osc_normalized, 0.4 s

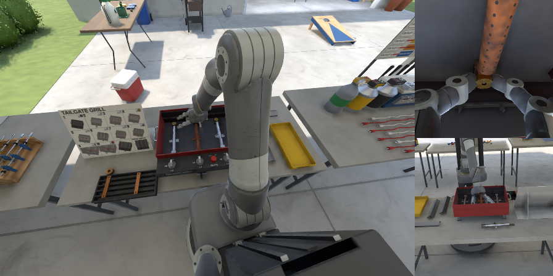R 621 54 92, 43 8 -90, 4 99 11, 17, tips 0 -21 175, 30 115 165, 0 19 178, -30 108 170. Base. Head -15 55. Camera 10 138 774, 55 -15 -82, -26 -97 0

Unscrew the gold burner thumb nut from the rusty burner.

[0.000, 0.000, 0.000, -0.001, 0.000, 0.042, 0.97, 0.000, 0.000, 0.000, 0.000, -0.049, 0.032, 0.000, 0.000, 0.000, 0.000, -0.015, 0.009, 0.000, 0.000, 0.000, 0.000, 0.000]
